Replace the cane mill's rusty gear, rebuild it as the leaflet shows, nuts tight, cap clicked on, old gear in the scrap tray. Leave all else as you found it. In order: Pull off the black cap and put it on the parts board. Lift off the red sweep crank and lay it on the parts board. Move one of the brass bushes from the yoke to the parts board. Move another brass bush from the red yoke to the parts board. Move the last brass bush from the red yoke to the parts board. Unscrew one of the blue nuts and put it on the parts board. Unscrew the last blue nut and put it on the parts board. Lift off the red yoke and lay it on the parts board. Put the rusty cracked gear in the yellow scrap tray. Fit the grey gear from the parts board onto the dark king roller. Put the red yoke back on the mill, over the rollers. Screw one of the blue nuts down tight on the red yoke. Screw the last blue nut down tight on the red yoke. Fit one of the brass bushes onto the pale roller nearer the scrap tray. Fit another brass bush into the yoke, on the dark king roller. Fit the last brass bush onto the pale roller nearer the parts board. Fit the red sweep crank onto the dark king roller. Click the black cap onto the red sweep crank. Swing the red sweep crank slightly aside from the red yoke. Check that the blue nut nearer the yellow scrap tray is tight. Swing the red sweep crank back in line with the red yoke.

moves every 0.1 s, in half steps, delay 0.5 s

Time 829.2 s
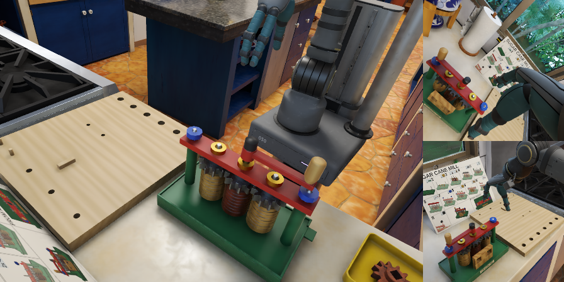C537 R526540364498600500444499417081t513490603i518589604m504590606e584515447

hold
hold
hold
hold
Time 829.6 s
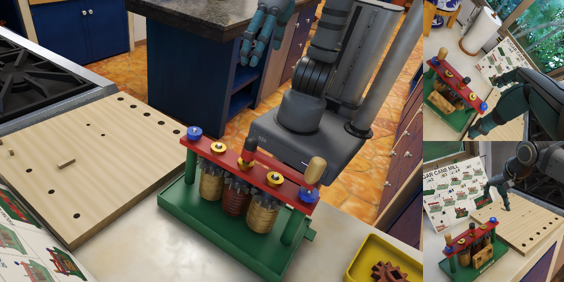C537 R526540364498600501444499417081t513490603i518589604m504590606e584515447

done
